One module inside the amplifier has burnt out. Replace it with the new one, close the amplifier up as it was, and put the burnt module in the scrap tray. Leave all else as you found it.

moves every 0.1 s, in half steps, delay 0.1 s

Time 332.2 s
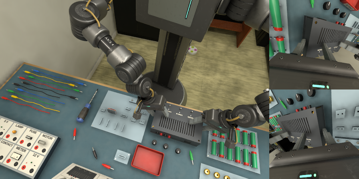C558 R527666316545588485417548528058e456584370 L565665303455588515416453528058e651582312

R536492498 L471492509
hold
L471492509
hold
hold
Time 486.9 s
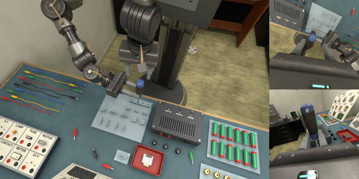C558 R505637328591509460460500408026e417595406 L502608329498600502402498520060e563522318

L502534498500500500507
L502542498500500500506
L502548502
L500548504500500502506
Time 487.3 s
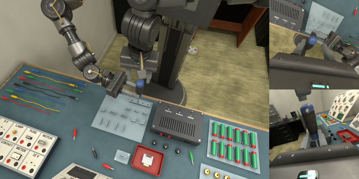C558 R505637328591509460460500408026e417595406 L502615328498600502402498520056e562526316

L500548504
L500548500500500500497
L500548500
L500546498e491526495
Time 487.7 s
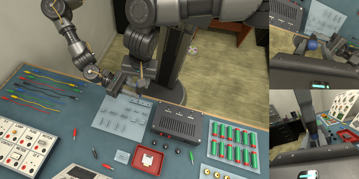C558 R505637328591509460460500408026e417595406 L502625329498600502402497520050e560533314

L500540500e494522497
L500534502e494518497
L502526502
L500516500500500500503
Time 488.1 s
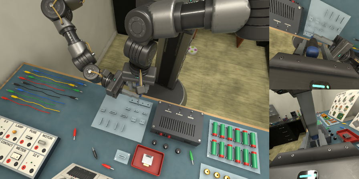C558 R505637328591509460460500408026e417596406 L502633329498600502402498520050e558538313

L500510498
hold
L500500500500500500495
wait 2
L500500500500500500505
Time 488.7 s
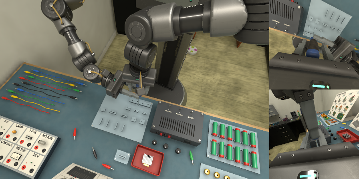C558 R505637328591509460460500408026e417595406 L502634329498600502402498520052e558539313

hold
hold
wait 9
L502500498500500500503
L504498498500500500496
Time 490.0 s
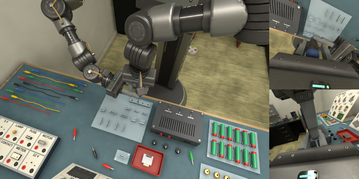C558 R505637328591509460460500408026e417595406 L502634329498600502402497520048e558540313

L506494497
L504492497
hold
hold
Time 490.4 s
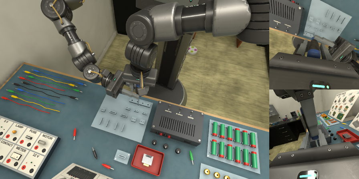C558 R505637327591509460460500408026e417595406 L503633328498600502402497520044e559539313

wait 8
L502500500
L502500500500500500460
L502502500500500500460
L500500500500500500460
L500500500
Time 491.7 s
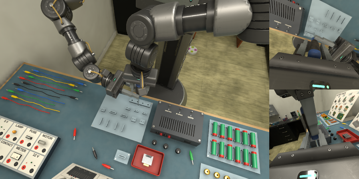C558 R505637328591509460460500408026e417595406 L503633328498600502402497520037e559539312

L500500500500500500470
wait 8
R500500500500500500530
hold
hold
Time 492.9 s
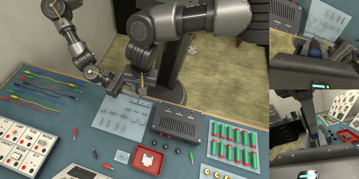C558 R505637327591509460460500408026e417595406 L503633328498600502402497520029e559539312

hold
hold
hold
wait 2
R491498505500500500504
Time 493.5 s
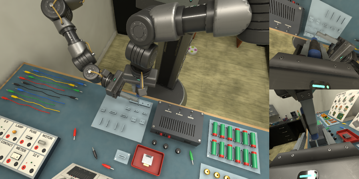C558 R505637327591509460460500408056e417595406 L503634328498600502402497520029e559539312

R481498508500500500512
R466496514
R460496517500500500517
R453496519
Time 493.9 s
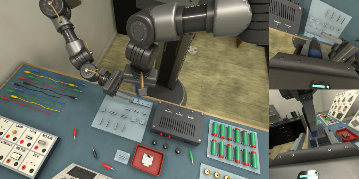C558 R501637329591509460460501408068e415595408 L503634328498600502402497520029e559539312

R453498519500498500508
R453498519500498502500
R453500519502500504509e480476520
R453502521503500508500
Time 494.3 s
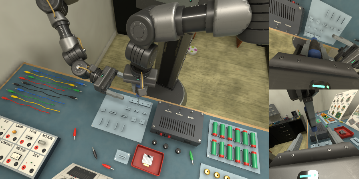C558 R491637333591510461460500408091e411592413 L503634328498600502402497520029e559539312

R453504519505500511509
R454506517507500513500
R456508513507500513505
R462508514505500513500
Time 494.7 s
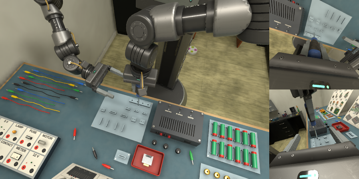C558 R482638337590518461460501408107e407586417 L503634328498600502402497520029e559539312

R466506512503500510503
R475504511503500508500
R481502508
R491500505502498502500
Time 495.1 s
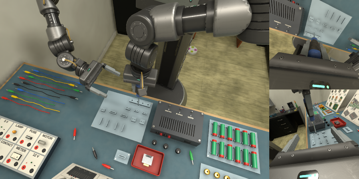C558 R476639339589524461460500408110e404581420 L503634328498600502402497520029e559539312

hold
R500500500
hold
hold
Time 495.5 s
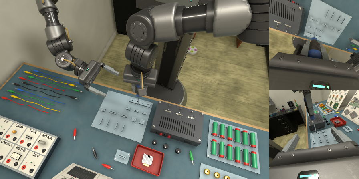C558 R475639340589525462460500408110e404581421 L503634328498600502402497520029e559539312

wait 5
L498490504496494498500
L495480505495486495500
L495468505497478496500
L498460502500472498500
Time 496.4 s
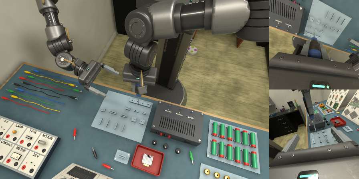C558 R475639339589525462460500408110e404581421 L503632328499600500401499516029e558538314

L505460495500468500500
L508466487500468500500
L513478479500468500500
L515488474500468500500
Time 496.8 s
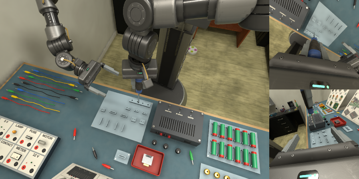C558 R475639340589525462460500408110e404581421 L503625328500600500400500498029e559534314

L520494468500466500500
L522496466500466500500e523488493
L524498465500468500500e523480497
L524496465500468500500e523484497
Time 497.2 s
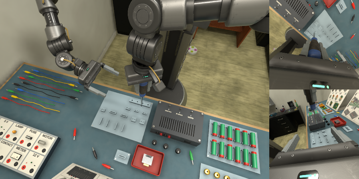C558 R474639340589525462460500408110e404581421 L506623322500600500404500473029e564534312

L524498465500468500500
L523498462500468500500
L523500462500468500500
L523500462500468500500
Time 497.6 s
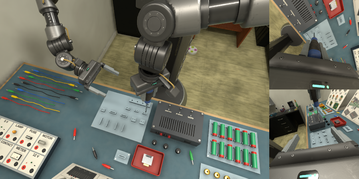C558 R475639340589525462460500408110e404581421 L511623314500600500412500452029e569532310

L524500465500468500500
L524500465500468500500
L522502466498466500500
L520504466498468500500
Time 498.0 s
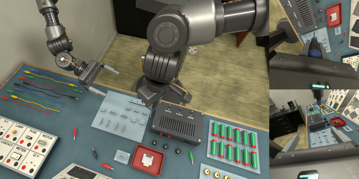C558 R475639340589525462460500408110e404581421 L515623307500600500425500434029e574534308

L515510476500472500500
L510516487500476500500
L504518497500482500500
L500514500500488500500
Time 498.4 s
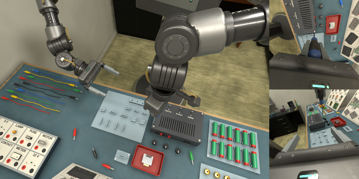C558 R475639340589525462460500408110e404581421 L518625302500600500439500420029e577536306

L500508502500494500500
hold
hold
hold
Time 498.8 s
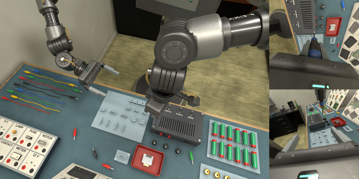C558 R475639340589525462460500408110e404581421 L519627302500600500444500417029e577538306

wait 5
L500504498
L500508496
L500510498
L500508500
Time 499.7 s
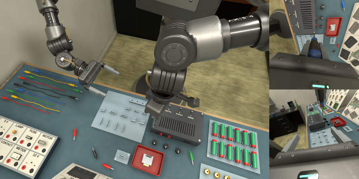C558 R475639340589525462460500408110e404581421 L519628302500600500444500417029e576539306

L500506500
L500504500
hold
hold
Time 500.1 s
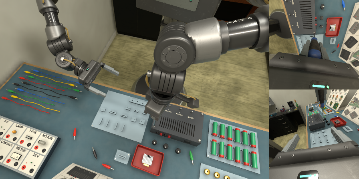C558 R475639340589525462460500408110e404581421 L519629302500600500444500417029e576539305

hold
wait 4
L500504500500518500500e498492502
L500504500500542500500e498488504
L500504500500570500500e495486505
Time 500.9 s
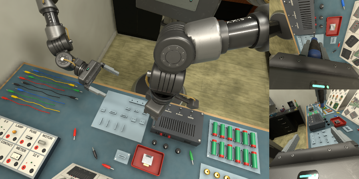C558 R475639340589525462460500408110e404581420 L519629302500600500438500421029e576539306

L500504500500590500500e495486507
L500504498500602500500e495482507
L500504498500604500500e493482507
L500504498500606500500e493482507
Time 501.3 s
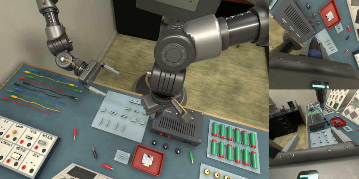C558 R475639340589525462460500408110e404581421 L519629301500600500405500470029e575535307

L500504500500606500500e493482509
L498504500500604500500e493482509
L498504500500606500500e491482509
L498504500500606500500e496492503
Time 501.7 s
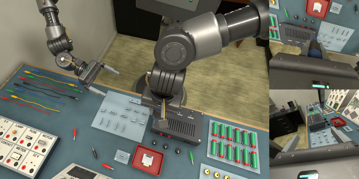C558 R475639340589525462460500408110e404581420 L519629301500600500408500540029e574532309

L500504500500606502500e502498500
L500504500500606502500e502500500
L500504500502604502500e504504498
L500504500500606500500e500502500
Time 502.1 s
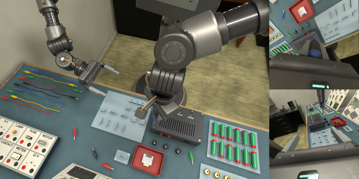C558 R475639340589525462460500408110e404581420 L519629301500600500457500590029e573530310

L500504500500604500500e504506497
L500504500500604500500e502502498
L500504500502604500500e502504496
L500502500502606500500e502502498
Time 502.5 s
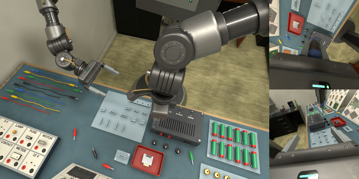C558 R475639340589525462460500408110e404581421 L518629301500600499517501599029e573530310

L500502500502606500500e502500500
L500502500500604500500e502504498
L500502500500602500500
L500502500500586500500
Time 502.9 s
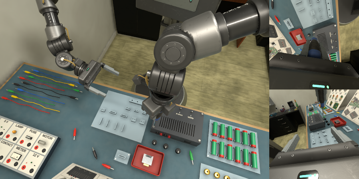C558 R475639340589525462460500408110e404581421 L518629301500600500577500564029e573530310

L500502500502564500500
L500496500500536500500
L500492500
L500488502
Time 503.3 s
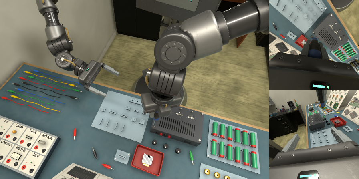C558 R475639340589525462460500408110e404581421 L518629301500600500598500522029e572529310

L502488502500496500500
L502492502500478500500
L502496500500456500500
L500500500500428500500
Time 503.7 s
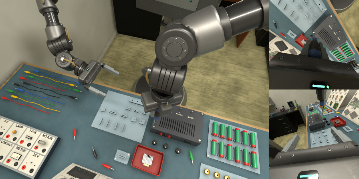C558 R475639340589525462460500408110e404581421 L518627302500600500595500530029e573528311

L500500500500408500500
L500500500500396500500
L500500500500392500500
L500500500500392500500
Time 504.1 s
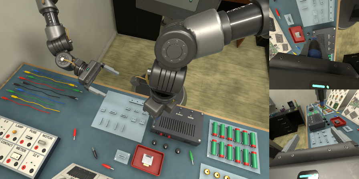C558 R475639340589525462460500408110e404581421 L518627301500600500566500575029e574531309

L500500500500392500500e505516493
L500500500500394500500e502508496
L500498500500392500500e502508496
L500498502500390500500e503514494
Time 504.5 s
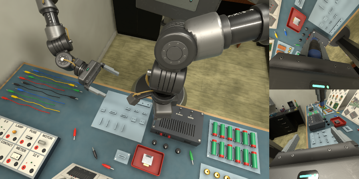C558 R475639339589525462460500408110e404581420 L518627301500600500499500600029e575535307

L500500502500390500500e503518494
L500500500500392500500e500508498
L500500498500394500500e500500500
L500498500500392500500e500504498
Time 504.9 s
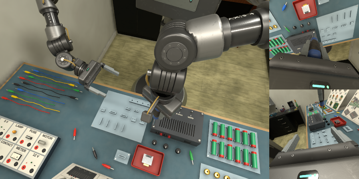C558 R475639340589525462460500408110e404581421 L518627301500600500432500573029e576537306

L500500502500392500500e498500502
L500500500500390500500e498500500
L500498500500392500500e498500500
L502498500500392500500e500496500
